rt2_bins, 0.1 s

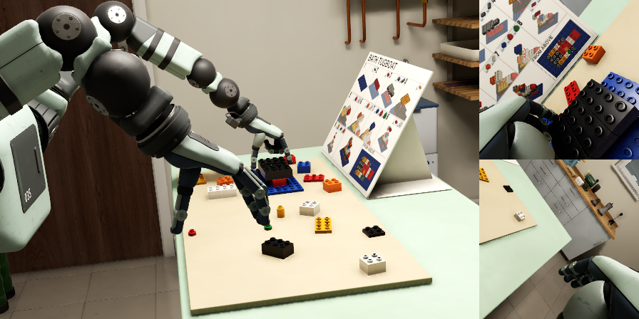R 463 -371 214, 0 0 -100, 98 21 0, 81, tips 13 -10 103, 18 89 104, 3 89 105, -11 90 102. L 570 404 56, 0 -1 -100, -99 -13 0, 53, tips 12 5 104, 12 -84 105, 5 -36 60, -8 -34 53. Base. Camera 496 -1109 490, 0 96 -27, 100 -2 -8

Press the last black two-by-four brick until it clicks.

0 128 128 128 128 128 128 0 128 128 128 128 128 128 128 128 128 128 128 128 128 128 133 128 128 128 90 128 128 128 128 128 128 128 128 129 128 128 129 128 128 128
